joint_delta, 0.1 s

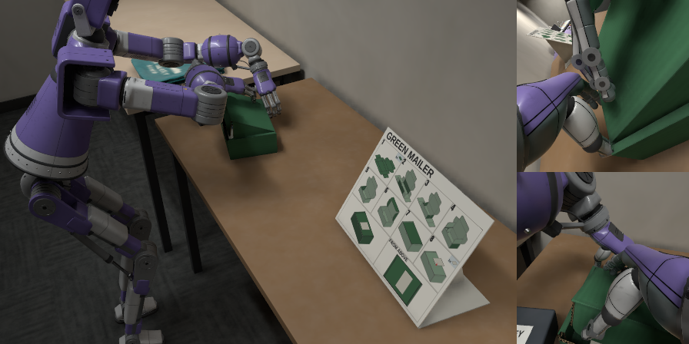R joints 101 19 -95 108 23 -74 114, 520 98 893, 16 39 -91, 98 -13 12, 96, tips 15 -10 123, 21 104 124, 4 104 125, -13 105 122. L joints 87 19 -49 52 87 -72 -79, 629 73 841, 17 -7 -98, 4 100 -6, 67, tips 14 -7 124, 20 -88 126, 4 -89 125, -13 -89 122. Torso joints 409. Base. Camera 137 -1655 1818, 20 80 -57, 96 -29 -7

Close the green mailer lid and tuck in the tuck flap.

R490499489501463499512488t499505501i500500500m500500501r500500500 L500501500501500501501502t502501500i500500500m500500500r500501500 B500500500
